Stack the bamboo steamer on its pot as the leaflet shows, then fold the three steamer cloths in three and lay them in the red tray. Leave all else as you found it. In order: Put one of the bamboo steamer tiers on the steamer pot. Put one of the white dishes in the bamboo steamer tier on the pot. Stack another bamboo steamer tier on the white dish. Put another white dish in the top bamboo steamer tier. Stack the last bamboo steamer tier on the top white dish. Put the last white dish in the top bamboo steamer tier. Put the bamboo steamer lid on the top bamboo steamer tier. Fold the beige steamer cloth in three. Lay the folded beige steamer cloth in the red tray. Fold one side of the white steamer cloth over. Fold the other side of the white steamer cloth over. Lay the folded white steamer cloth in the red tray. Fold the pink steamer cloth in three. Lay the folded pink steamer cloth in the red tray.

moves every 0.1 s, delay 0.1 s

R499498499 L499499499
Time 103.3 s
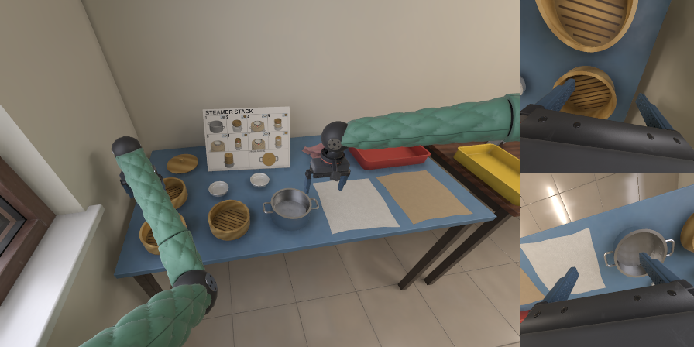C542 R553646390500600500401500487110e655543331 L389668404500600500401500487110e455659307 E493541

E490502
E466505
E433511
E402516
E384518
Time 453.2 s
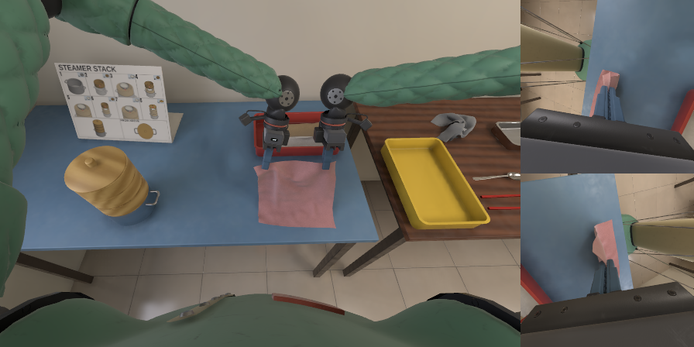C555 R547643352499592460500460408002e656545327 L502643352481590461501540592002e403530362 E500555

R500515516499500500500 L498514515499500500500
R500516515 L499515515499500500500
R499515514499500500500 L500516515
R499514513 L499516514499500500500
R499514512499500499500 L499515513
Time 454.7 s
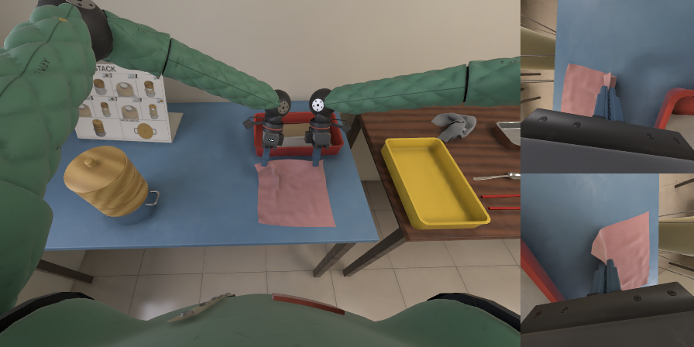C555 R548670374499589454500454411002e642559338 L502670374481587455501546589002e411551365 E500555

R500507505 L500507506
R499501501 L499501501
hold
hold
hold
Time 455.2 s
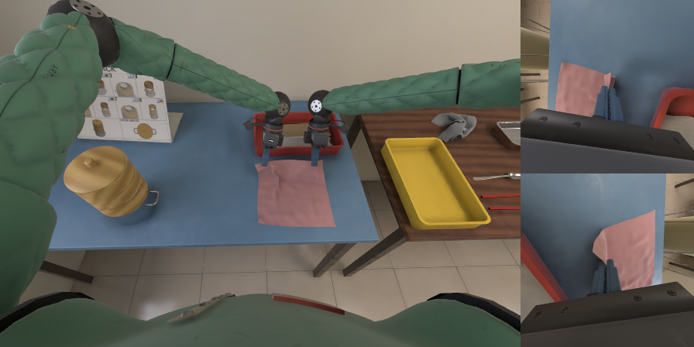C555 R548673376499588453500453412002e640562340 L502673376481587455501546589002e412555365 E500555

hold
L499499500
L500499501
hold
hold
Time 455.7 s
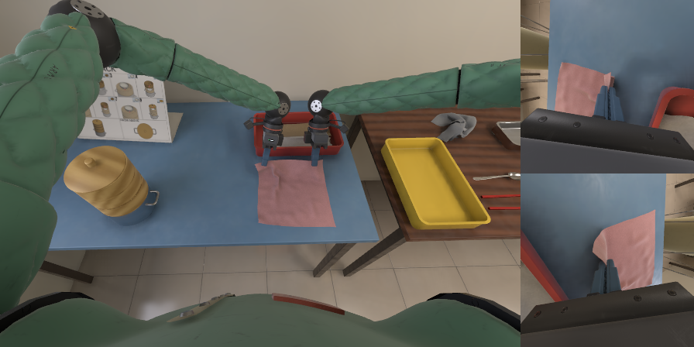C555 R548673376499588453500453412002e640562340 L502673377481587455501546589002e413555365 E500555

hold
R502499494507500499500 L499498494507500500500
R504500490514500499500 L499498490514500500500e502485501
R505499488516500500500e513492490 L500497487517500500500e505480500
R505498487516500500500 L500498487517500500500e503483500
R503498489517500500500 L500499489517500499500e498495500
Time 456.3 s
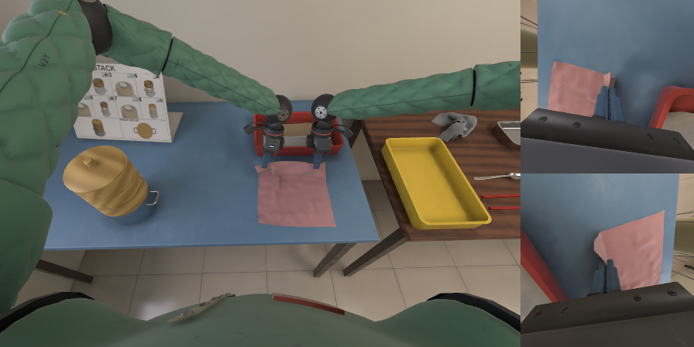C555 R550672373500596471500471404002e648557334 L502672373480594473501528596002e412544365 E500555

R503502489516500500500 L498501489516500500500e493507499
R500501491515500500500 L499502490515500500500
R500505488514500500500 L499506489514500500500
R499502489514500500500 L500502489514500499500e503505501
R500504487514500500500 L500504487514500500500
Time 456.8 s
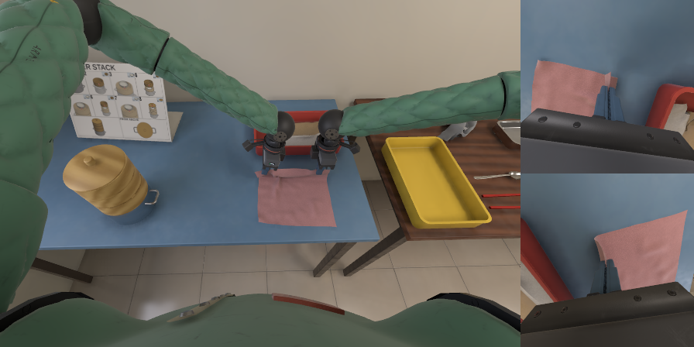C555 R551673368499600497500497400002e654556329 L502673368481598498501502600002e412543365 E500555

R498504487514500500500 L499505487514500500500e501517501
R499505487514500500500 L498504488514500500500
R498503490513500499500 L497504489513500500500
R499503490512500499500 L499503490511500500500
R499505490510500500500e501510498 L499505490509500500500e507514501
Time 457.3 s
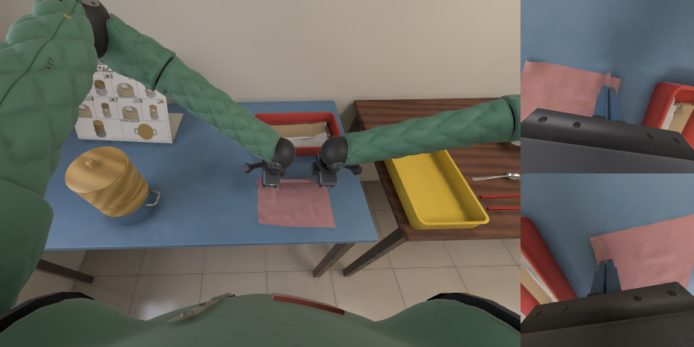C555 R551678362500597522500522403002e658562325 L502678362481595523501476597002e413550366 E500555

R499506490509500500500e503515495 L499506491509500500500e503520501
R499506490509500500500e502519494 L498506491509500500500e501522499
R499506490510500500500e502515495 L498505491509500500500e501523499
R500506492509500500500 L499506491509500500500e500524499
R500505492508500500500 L500506491509500500500e501524499
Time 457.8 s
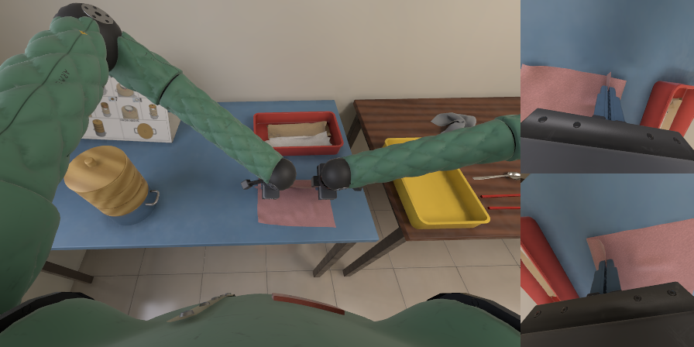C555 R551681357500592540499540408002e660569321 L502680357481590539501460592002e414558366 E500555

R500505493507500500500 L500505492507500500500e500523498
R499505494507500500500 L500504494506500500500e499522497
R499506494506500499500 L499505495506500500500
R499505494506500499500 L499506495506500500500
R499505495506500500500 L499506495506500500500e503517498
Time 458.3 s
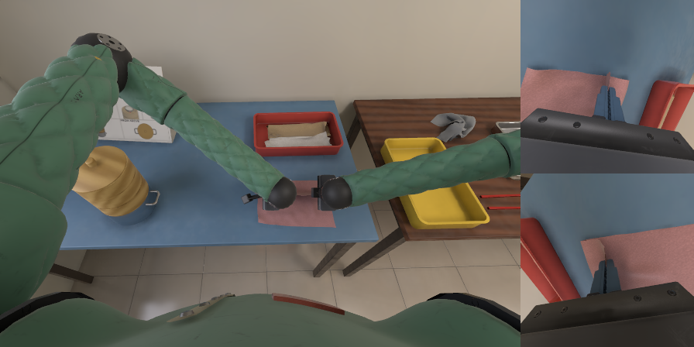C555 R551685354500586551499551414002e660576319 L502684354481584551500449586002e414569365 E500555

R500505495506500500500 L500505494506500500500e500520497
R499502496 L499503496
hold
R499499499 L499499499
hold
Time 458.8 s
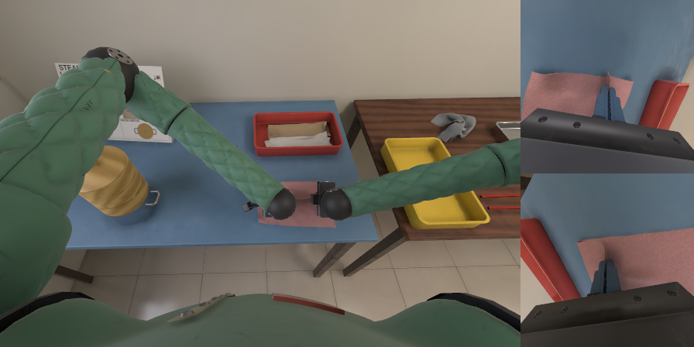C555 R551687352500582557499557418002e660580318 L502686353481580556501443582002e415575364 E500555

hold
hold
R499497499500500500514 L499498499500500500514
R499496499500500500508 L499497499500500500509
R499497498 L499496499
R499498498
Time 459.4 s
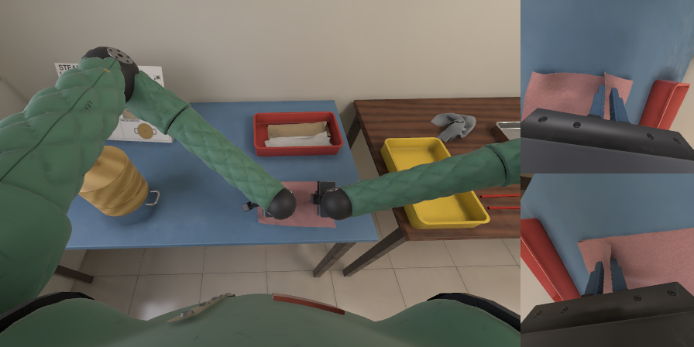C555 R551686352500582557499557418016e660580318 L502686353481580556501443582015e415575364 E500555

R499497498501500500506 L500497499
R499496497501500500508
R499496494 L499497495501500500515
R499496492500500500508 L499496491501500500508
R499496490 L499496490
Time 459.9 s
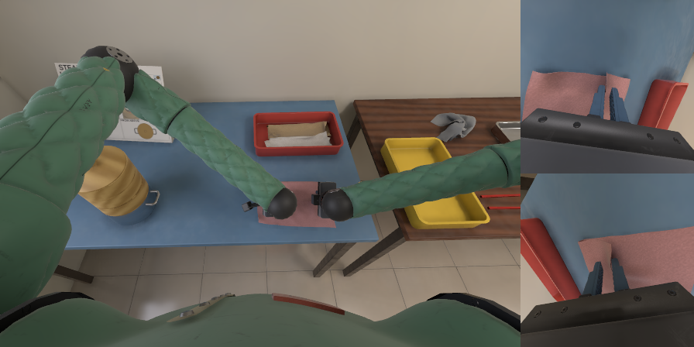C555 R551685351500582558499558418017e661580317 L502685352481580557501442582011e415575364 E500555

R499496490 L499496490500500500493
R499496490 L500496490500500500493
R499495490499500500505 L500496489499500499506
R499493489494500500500e501490502 L500494487493501498500
R499492487489500500504e501484504 L500492486488502496504
